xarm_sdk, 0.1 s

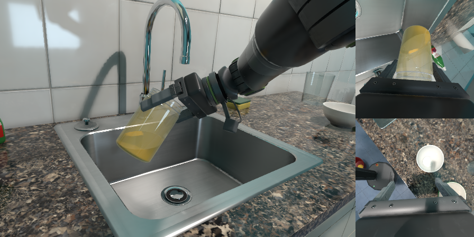R 602 13 1142, -5 41 -91, 98 21 4, 110. L 249 735 1012, 2 86 -51, -74 36 57, 88. Camera -260 617 1190, 93 13 -34, 17 -98 8
right.set_servo_cartesian([602.0, 12.7, 1142.2, 177.3, -24.4, 103.0])
right.set_gripper_position(850)
left.set_servo_cartesian([248.8, 735.4, 1012.1, 131.8, 40.2, -151.6])
left.set_gripper_position(684)

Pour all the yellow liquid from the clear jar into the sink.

right.set_servo_cartesian([602.4, 12.4, 1142.0, 177.2, -24.5, 103.0])
left.set_servo_cartesian([241.2, 741.1, 1012.7, 117.5, 31.0, -157.0])
left.set_gripper_position(607)
